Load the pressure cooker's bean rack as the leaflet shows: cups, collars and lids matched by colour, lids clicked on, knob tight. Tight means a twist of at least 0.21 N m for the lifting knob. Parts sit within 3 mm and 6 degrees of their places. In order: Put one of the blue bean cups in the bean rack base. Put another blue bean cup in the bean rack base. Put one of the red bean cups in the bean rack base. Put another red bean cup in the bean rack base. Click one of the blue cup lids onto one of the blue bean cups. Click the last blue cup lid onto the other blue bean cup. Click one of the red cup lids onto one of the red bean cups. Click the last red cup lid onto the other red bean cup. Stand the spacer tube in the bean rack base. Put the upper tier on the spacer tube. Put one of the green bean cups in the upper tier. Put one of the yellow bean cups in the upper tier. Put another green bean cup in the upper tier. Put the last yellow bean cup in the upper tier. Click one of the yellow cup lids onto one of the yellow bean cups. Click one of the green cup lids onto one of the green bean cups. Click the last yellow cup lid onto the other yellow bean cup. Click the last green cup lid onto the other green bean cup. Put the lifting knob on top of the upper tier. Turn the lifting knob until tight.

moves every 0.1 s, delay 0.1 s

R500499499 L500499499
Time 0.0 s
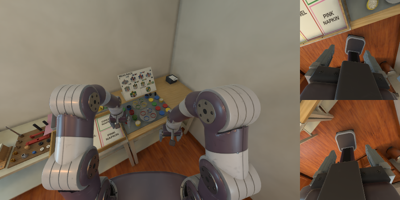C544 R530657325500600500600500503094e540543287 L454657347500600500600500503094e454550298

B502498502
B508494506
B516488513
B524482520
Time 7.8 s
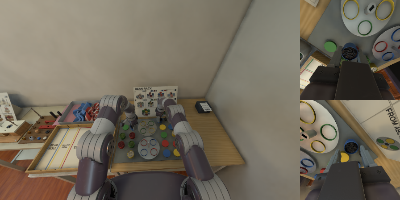C544 R524703397500600500552500585062e534610337 L467694368500600501562501422048e462581325

L524500451
L525505450
L527508450
L527510450
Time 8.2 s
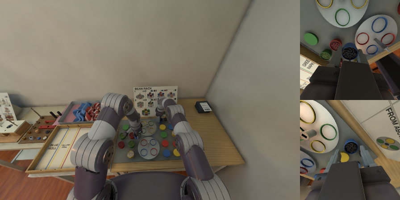C544 R524703397500600500552500585062e534611337 L478694348500600500562501422048e470574317

L526513453
L521515462
L515515473
L508510486
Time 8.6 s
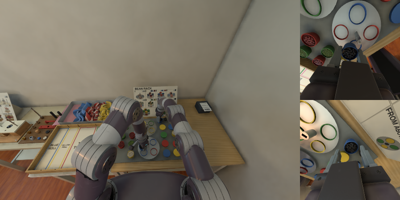C544 R524703397500600500552500585062e534611337 L487698331499600500562500422048e480575312

hold
hold
hold
R500507501 L499505498
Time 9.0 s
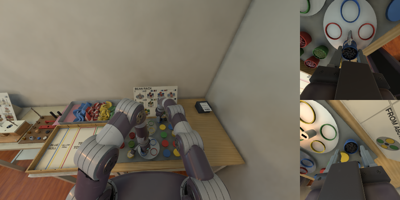C544 R524703397500600500552500585062e534611337 L490702326500600500562500422048e482577311

R500515502 L499510498
R501516500 L499511498
R500511500 L499509499
R500507498 L499506498
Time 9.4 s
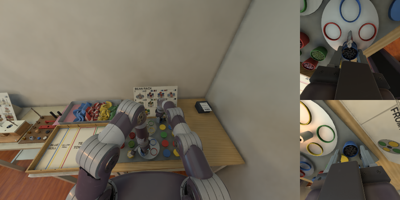C544 R524708398500600500552500585062e534617337 L490705326500600500562500422048e483580313

R499503498500500500476 L499503498501500500514
L499500498501500500511
hold
L500499500
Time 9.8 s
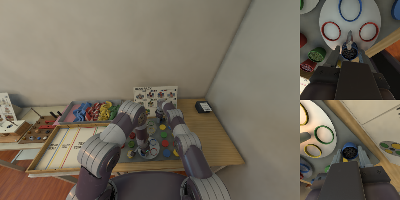C544 R524710398500600500552500585048e534619337 L490707325500600500562500422060e483581313

R500498498 L500498500
R498488495 L501488499
R495477489500502500500 L498478500500498500503
R490471473500511500500 L483478505500489500500
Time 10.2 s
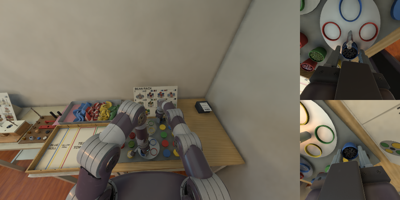C544 R524708397500600500552500585048e534616337 L490705325500600500562500421059e483580312

R487474457500520500500 L466484511500480500500
R485482449499525500500 L454492513500475500500
R484490446498526500500 L449498514500474500500
R483496445498526500500 L449502513500474500500
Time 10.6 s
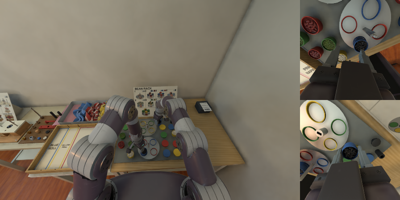C544 R519699382500600501572499570048e530593333 L478698330500600500579500439062e472573314

R482500443499527500500 L450504513500473501500
R481503443499527501500 L451505511500473501500
R482505447499525501500 L454505511500475501500
R485507457499521500500 L462507509500479501500
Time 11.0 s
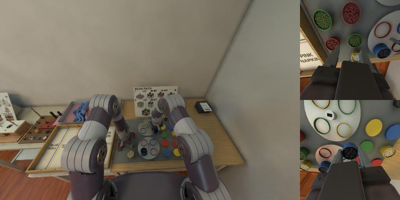C544 R512699359500600501593500537048e524582324 L457700335501600500596499474062e456575318

R489507468499515500500 L472509507500485501500
R495505483499508501500 L485506503500492501500
R499501494 L495502501
R501499498500501500500
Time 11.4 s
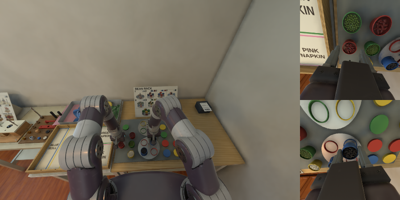C544 R508702346500600500599500515048e520580320 L445703339501600500600499496062e447578320

L501499499
hold
R500500499 L500500499
R501505500 L501507499
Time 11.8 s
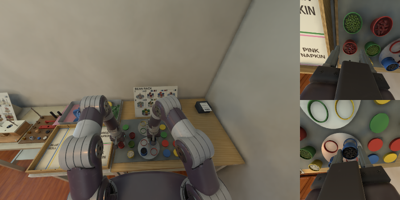C544 R507702345500600500599500514048e519580320 L445703339500600500600500497062e447579320

R502510499 L502513500
R502511499 L501514500
R501510499 L500511499
R500506499 L500506499
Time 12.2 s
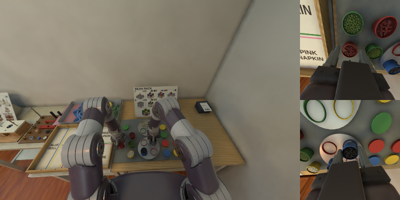C544 R508705345500600500599500514048e519583321 L445708339500600499600500496062e447583322

R501503498500500500514 L501503499501500500476
R501501499500500500511
hold
hold
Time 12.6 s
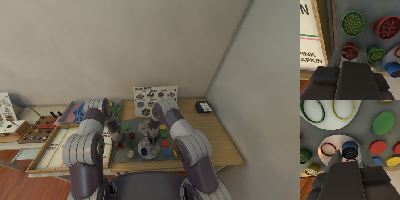C544 R508707345500600500599500514059e518585322 L445710339500600500600500497049e447585323

R501496499 L501498499
R501485499 L502488498
R503475503500501500508 L506477498
R518477516500509500500 L517467499
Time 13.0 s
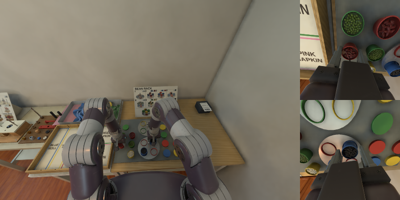C544 R508705345500600500599500514059e519583321 L445708339500600500600500497048e447583321

R535487530500518500500 L528464500
R544495537500523500500 L539471503
R547498539500524500500 L547482506
R546501538500524500500 L550492507
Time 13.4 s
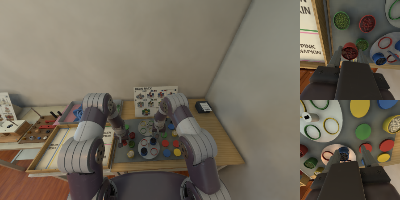C544 R517699355500600500600500497067e529580325 L453696339500600501600500497048e456572317

R545504537500524499500 L551500505
R545505537501524499500 L552508505
R543505537501523499500 L550514506
R536508531501519499500 L540517505
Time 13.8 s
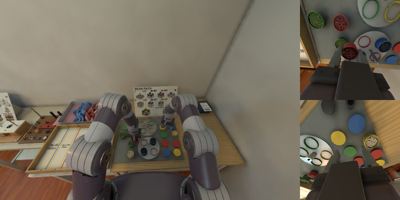C544 R538700372499600499591500458067e542587331 L477695342499600500600501497048e470573315

R526510523501513499500 L527517502
R513507512501507499500 L513511500
hold
R499499499
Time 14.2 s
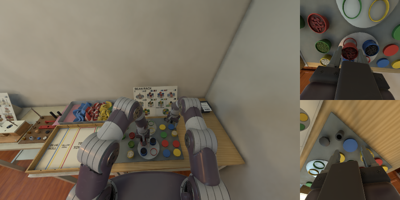C544 R549703382499600499581500441067e548595334 L488701343499600500600501496048e478580317

hold
hold
hold
hold
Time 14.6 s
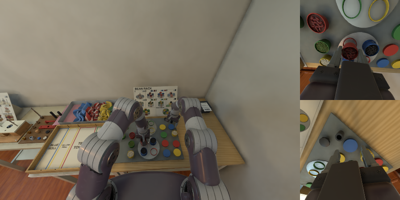C544 R550703383500600500580500441067e549596335 L489701344500600500600500496048e478580317

R499500500
hold
R499499499
hold
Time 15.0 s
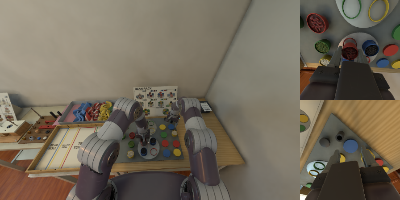C544 R550704383500600500580500441067e549596335 L489701344500600500600500496048e478580317

hold
L500505501
L500511502
L500512501
L499510500
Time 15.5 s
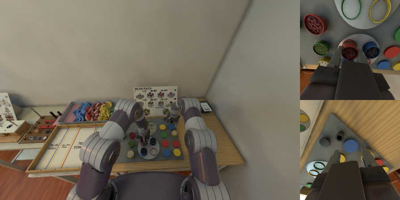C544 R549704383500600500580500441067e549596335 L489705344500600500600500496048e478582318

L499507499
L500505499500500500514
L500502500500500500511
hold
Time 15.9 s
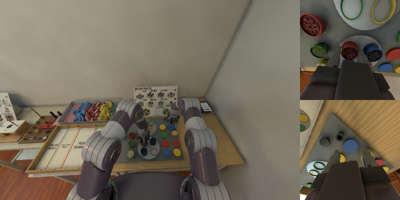C544 R550704383500600500580500441067e549596335 L489708345500600500600500496063e479585320

hold
L500497498
L499486499
L495476501500500500503
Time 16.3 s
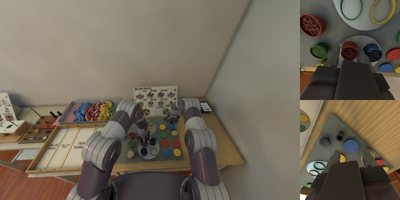C544 R550704383500600500580500441067e549596334 L489707344500600500600500496059e479585320

L480477510
L465484519
L454495525500499500500
L452505525
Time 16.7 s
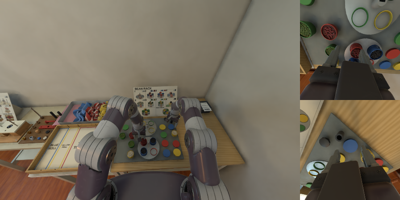C544 R549704383500600500580500441067e548596335 L481699349500600500600500496062e472579319

L460510519
L471509513
L484505507
hold
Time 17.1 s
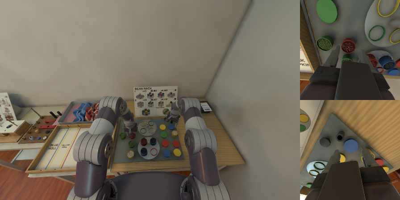C544 R550704383500600500580500441067e549596334 L464703358501600500600499497062e461583324

hold
hold
L500507500
L499514500
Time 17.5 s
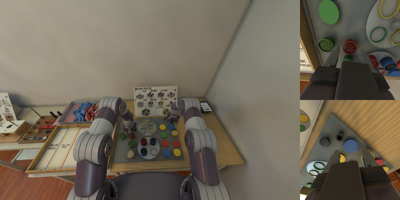C544 R550704383500600500580500441067e549596335 L463703358500600500600500497062e460584325

L499515500
L500513500
L500508499
L500504499
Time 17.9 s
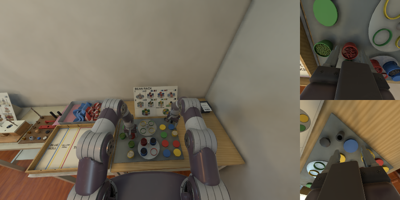C544 R550704383500600500580500441067e549596334 L463710358500600500600500497062e460589326

hold
hold
L500499499500500500476
hold
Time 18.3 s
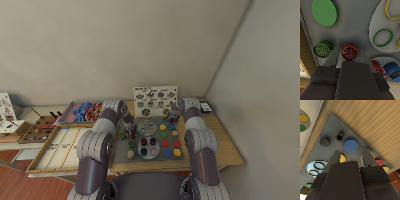C544 R550704383500600500580500441067e549596334 L463710359500600500600500497062e460590327

hold
hold
L500497499
L503487497
L507474493
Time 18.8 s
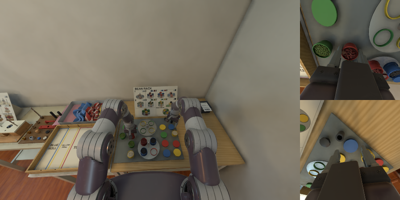C544 R550704383500600500580500441067e549596334 L463710359500600500600500497049e460590327

L516463485
L524459476
L529463469
L531471463
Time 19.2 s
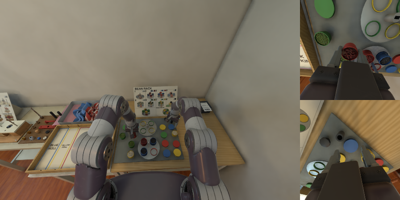C544 R550704383500600500580500441067e549596334 L470696353500600501600500497049e464577320

L531478459
L531482455
L529489451
L528497450
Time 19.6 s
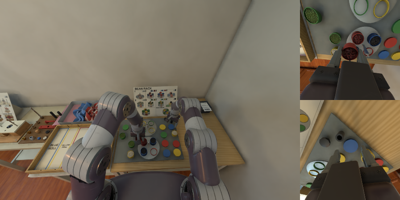C544 R550704383500600500580500441067e549596335 L481687339499600501600501497049e473566308

L530509453
L532520463
L534530485
L534533507
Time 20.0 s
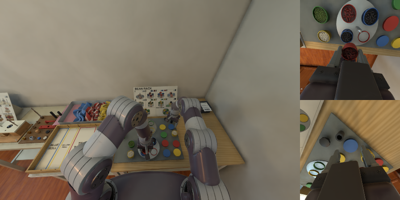C544 R550704383500600500580500441067e549596335 L496689319499600501600501497049e484566301

L528527519
L520518520
L511509512
hold
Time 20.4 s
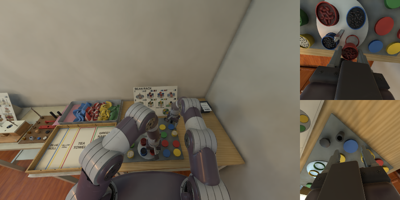C544 R549704383500600500580500441067e548596334 L506700323499600499600501497049e493578306

hold
hold
hold
hold
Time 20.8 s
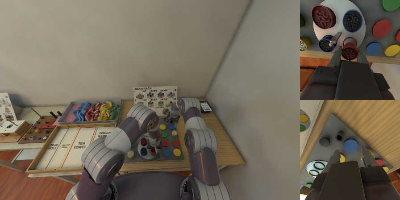C544 R549704383500600500580500441067e548596335 L509702326500600500600500497049e493579306

hold
L498500499
hold
L499499499
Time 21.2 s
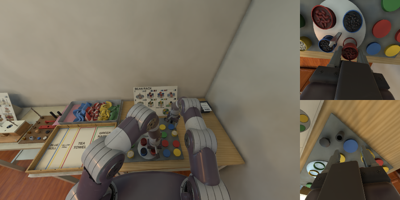C544 R549704383500600500580500441067e548596335 L508702326500600500600500497049e493579306

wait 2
R499510497 L500505502
R499522496 L499511503
R499524497 L498513503
R499518498 L498511501
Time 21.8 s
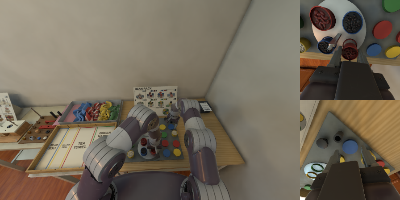C544 R549707383500600500580500441067e548600336 L508703326500600500600500497049e494581308

R499511498 L499507500
R499505499501500500477 L499503500501500500514
R500501499 L499500500501500500511
hold
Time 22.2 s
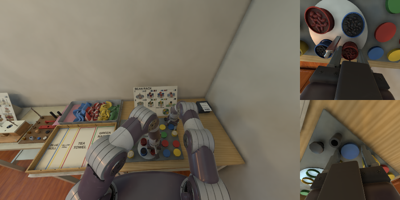C544 R549714382500600500580500441066e548604336 L508708327500600500600500497060e494584309

hold
R499497499 L499497499
R499487499 L499487499
R498475498 L496475498500500500503
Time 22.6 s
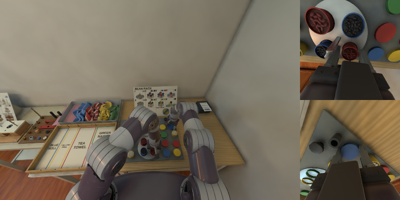C544 R549714382500600500580500441055e548604336 L508708327500600500600500497060e494584309

R494465494 L480469495
R487462488 L461470492
R475473478 L447479496
R465487470 L442489504
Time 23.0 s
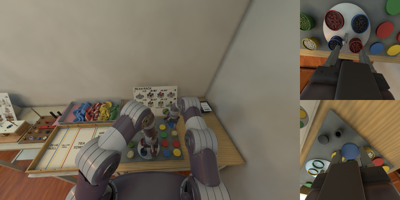C544 R547702380500600501580501441055e546592333 L500696326500600500600500497063e486573306

R459494466 L442495514
R456496464 L446497523
R456499463 L450499530
R457502462 L452501533
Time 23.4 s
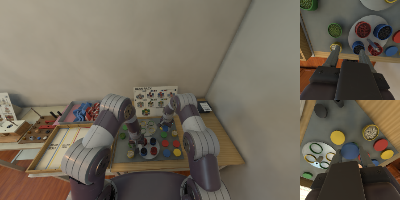C544 R531698367501600501580500440055e537582328 L477693331501600500600499497063e470569311

R459503460 L453504535
R461504460 L453506538
R469506468 L454510537
R477506478 L457514534
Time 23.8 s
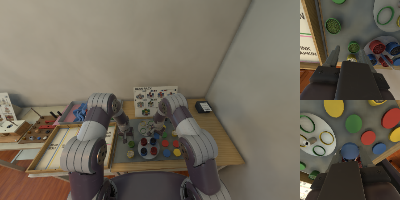C544 R514699351501600501580500441055e524579321 L457695346501600500600499497063e456574318

R488504489 L467518526
L479519517
L490512508
R501499498
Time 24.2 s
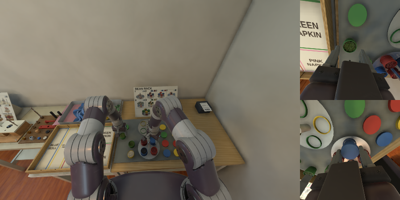C544 R508701345500600500580500441055e520580319 L444702357501600499600499497063e447583324

hold
hold
hold
hold
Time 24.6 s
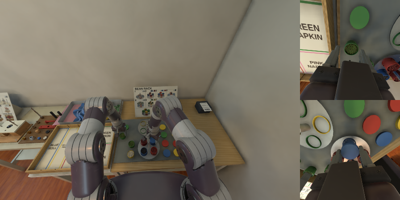C544 R508701345500600500580500441055e519580319 L442703358500600500600500497063e446584325

hold
L502499499
hold
hold
